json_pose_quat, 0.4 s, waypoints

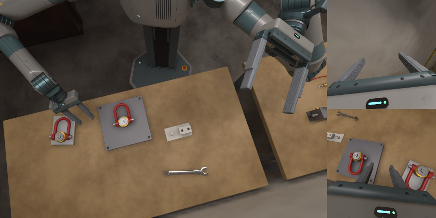R 575 -285 983, 36 40 -84, 48 -85 -21, 60. L 533 341 1519, 97 -23 -7, -19 -90 40, 128. Camera 694 118 1976, -22 -3 -98, -13 99 0
{"right": {"position": [0.575, -0.285, 0.983], "rotation": [0.163, -0.935, -0.216, -0.228], "gripper": 0.060}, "left": {"position": [0.533, 0.341, 1.519], "rotation": [0.217, 0.729, 0.065, 0.646], "gripper": 0.128}}

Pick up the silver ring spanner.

{"right": {"position": [0.579, -0.317, 0.984], "rotation": [0.183, -0.870, -0.379, -0.257]}, "left": {"position": [0.533, 0.341, 1.518]}}
